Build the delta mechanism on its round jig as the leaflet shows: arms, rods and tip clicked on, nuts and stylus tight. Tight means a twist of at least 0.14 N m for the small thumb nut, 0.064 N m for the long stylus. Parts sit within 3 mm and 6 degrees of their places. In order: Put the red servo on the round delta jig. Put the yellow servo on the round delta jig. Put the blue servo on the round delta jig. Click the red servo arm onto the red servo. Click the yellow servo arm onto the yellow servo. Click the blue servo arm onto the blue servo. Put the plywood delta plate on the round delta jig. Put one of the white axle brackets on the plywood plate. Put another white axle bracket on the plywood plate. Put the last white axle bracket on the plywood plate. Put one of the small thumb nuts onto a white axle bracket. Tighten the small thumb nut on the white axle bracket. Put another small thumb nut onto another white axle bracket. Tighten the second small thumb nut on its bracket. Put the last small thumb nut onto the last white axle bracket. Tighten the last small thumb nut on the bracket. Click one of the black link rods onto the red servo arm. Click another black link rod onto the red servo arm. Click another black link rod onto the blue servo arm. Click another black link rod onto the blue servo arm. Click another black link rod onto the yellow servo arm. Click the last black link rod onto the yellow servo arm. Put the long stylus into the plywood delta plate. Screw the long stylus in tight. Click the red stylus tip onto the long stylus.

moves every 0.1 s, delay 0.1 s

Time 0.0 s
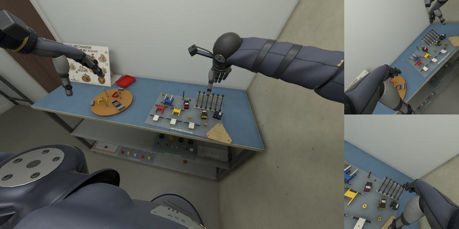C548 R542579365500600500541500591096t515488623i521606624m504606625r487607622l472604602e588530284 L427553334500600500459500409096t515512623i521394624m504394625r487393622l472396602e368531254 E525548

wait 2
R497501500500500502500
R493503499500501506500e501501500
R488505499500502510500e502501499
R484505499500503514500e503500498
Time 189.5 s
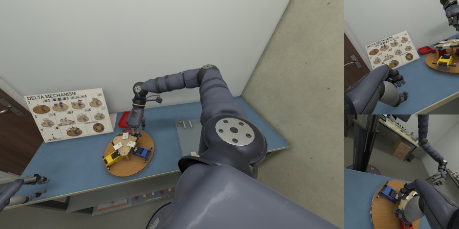C546 R455627344501600500469500405030t515524624i523569625m506569625r490540565l479539559e534559363 L360641282527589538519534408020t515470624i521436626m504436625r488435622l473433610e401610181 E445546

hold
hold
R507500505
R514502511
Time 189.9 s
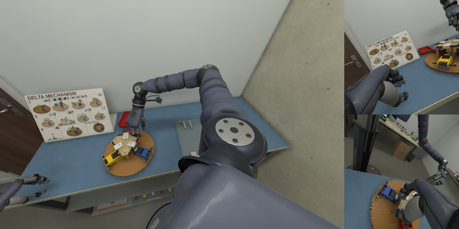C546 R455627344501600500469500405030t515524625i523570625m506569625r490540566l479539559e534559363 L360641282527589538519534408020t515470624i521436626m504436625r488435622l473433610e401610181 E445546

R526505520500499501500
R536508529
R541509533
R541510534
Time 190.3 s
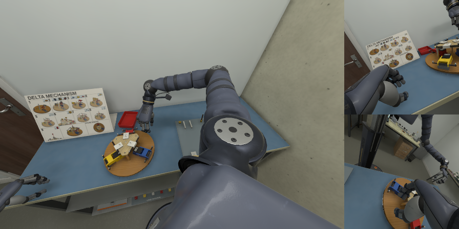C546 R467630354500600500470500405030t515524625i523570625m506569625r490540566l479539559e542559362 L361641282527588538519534408020t515470624i521436626m504436625r488435622l473433610e401610181 E445546

R540510533500499499500
R540510533
R540510533500499500500
R540510532
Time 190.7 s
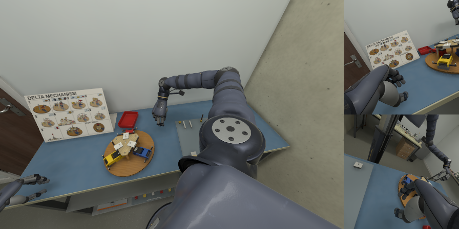C546 R485634369500600500471500404030t515524625i523570625m506569625r490540566l479539559e552559359 L361641282527588538519534408020t515470624i521436626m504436625r488435622l473433610e401610181 E445546

R540513532501499500500e507499498
R539516532e502498500
R536522530500499499500e494504502
R532528526
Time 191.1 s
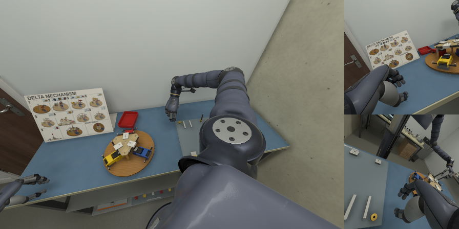C546 R502640383499600500472500404030t515524625i523570625m506569625r490540566l479539559e555559358 L360641282527588538519534408020t515470624i521436626m504436625r488435622l473433610e401610181 E445546

R523531518500499500500
R513528512501499500500
R506521505
R502513501
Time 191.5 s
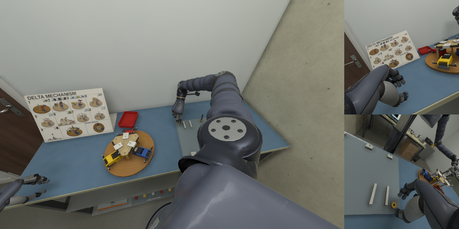C546 R511653390500600499473499404030t515524625i523570625m506569625r490540566l479539559e550564359 L360641282527589538519534408020t515470624i521436626m504436625r488435622l473433610e401610181 E445546

R500505500
R500501500
R500500500
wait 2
R499501499
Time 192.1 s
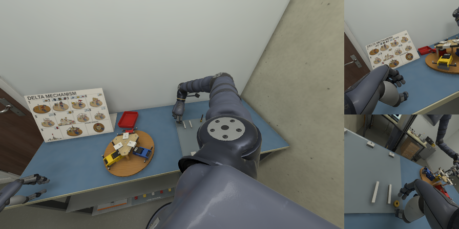C546 R511655390500600500473500404030t515524625i523570625m506569625r490540566l479539559e548565360 L361641282527588538519534408020t515470624i521436626m504436625r488435622l473433610e401610181 E445546

R499503499
R499509499
R499513500
R500512500
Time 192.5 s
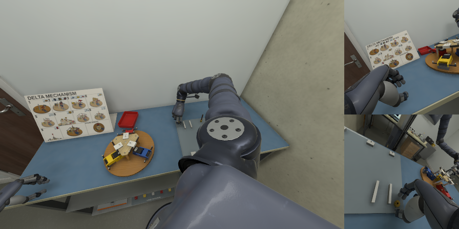C546 R511658390500600500473500404030t515524625i523570625m506569625r490540566l479539559e548566360 L360641282527588538519534408020t515470624i521436626m504436625r488435622l473433610e401610181 E445546

R500507500
R500503500
hold
hold
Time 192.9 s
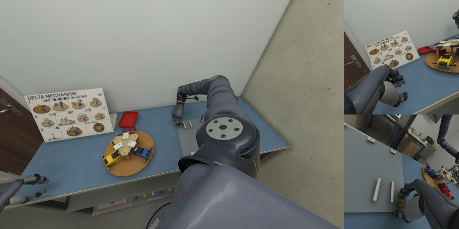C546 R511660390500600500473500404030t515524625i523570625m506569625r490540566l479539559e546568360 L361641282527588538519534408020t515470624i521436626m504436625r488435622l473433610e401610181 E445546

Rt500505500i500496500m500497500
Rt500506500i500495500m500496500
Ri500495500m500496500
Rt500505500i500495500m500496500
Rt500504500i500495500m500496500
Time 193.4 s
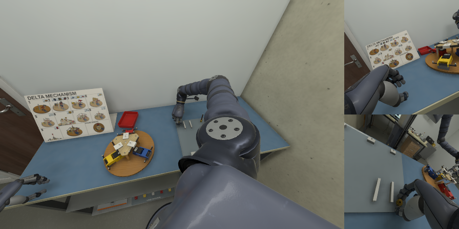C546 R511660390500600500473500404021t515530625i523565626m506565625r490540566l479539559e546568360 L361641282527588538519534408020t515470624i521436626m504436625r488435622l473433610e401610181 E445546

Rt500505500i500494500m500496500
Rt500500499i500499500m500496501
Rm500498500
Rt500507498i500496499m500498499r500500499
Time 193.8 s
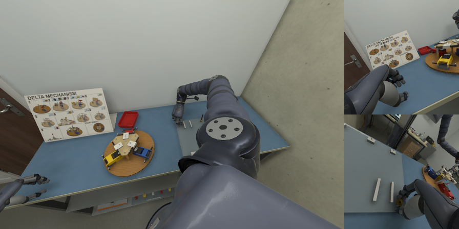C546 R511660390500600500473500404015t515532625i524561626m506562626r490540566l479539559e546568360 L361641282527588538519534408020t515470624i521436626m504436625r488435622l473433610e401610181 E445546

Rt501513497i499493498m500497498r500500497l500500498
Rm500497498
R500500499r500500497l501500497
Rm500496498r500500497
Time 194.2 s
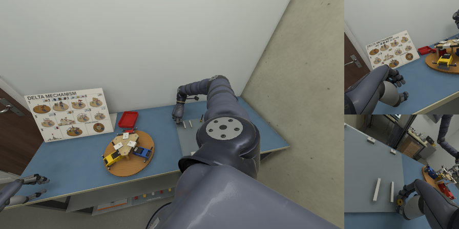C546 R511660390500600500473500404013t515533624i524561626m506561625r490540564l479539558e546568360 L361641282527588538519534408020t515470624i521436626m504436625r488435622l473433610e401610181 E445546

Ri499493498l501501498
Rr500500497l500500498
R500498500t502511497l500500498
R500488500500498500500r500501497l500500498
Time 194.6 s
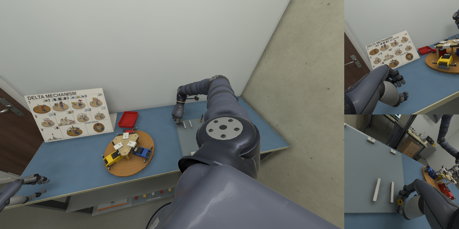C546 R511660390500600500473500404013t515533624i524561626m506561625r490540561l479540555e546568360 L361641282527588538519534408020t515470624i521436626m504436625r488435622l473433610e401610181 E445546

R498476499500496500500t502512496r500501497l500501498
R491463495500493500500m500495498l500501498
R483456489500490500500i498492497r500501498l500501498
R473459484500489500500t502513496e504485500
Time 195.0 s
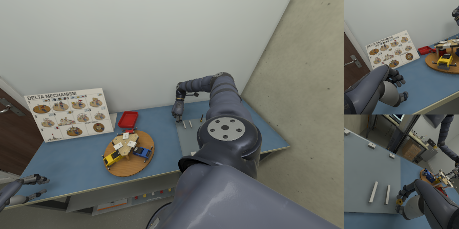C546 R509651389500600500479500402012t515534624i524561626m506561625r490541558l478540553e549564359 L360641282527589538519534408020t515470624i521436626m504436625r488435622l473433610e401610181 E445546

R465467479500489500500t502514496i498491497m500494498r500501499l500501499e493489504
R458476476500488500500r499501499
R456483474499488500500
R454488473499489500500r500501499
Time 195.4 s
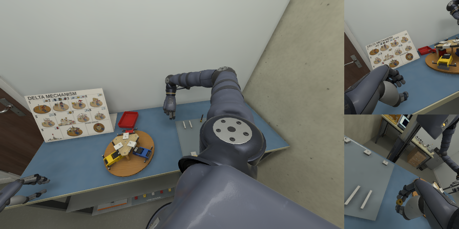C546 R495636381500600501496501400012t515534624i524561626m507561625r490542556l478542551e548559360 L360641282527588538519534408020t515470624i521436626m504436625r488435622l473433610e401610181 E445546

R453490472500489500500
R453492472500489500500e465501506
R453492472499489500500e460499505
R453492472499488500500e457499503
